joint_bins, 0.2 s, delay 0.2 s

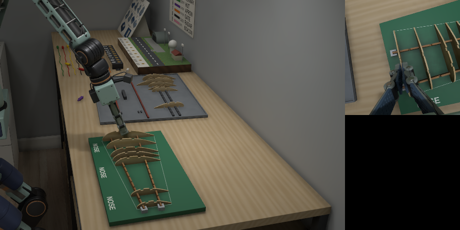R joints 29 18 -2 121 25 26 -52, 470 -208 906, 34 0 -94, 0 -100 0, 2. Torso joints 305. Base. Camera 250 -1455 1537, 27 87 -42, 96 -28 3

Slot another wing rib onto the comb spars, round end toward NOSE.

128 128 128 128 128 128 128 20 128 128 128 128
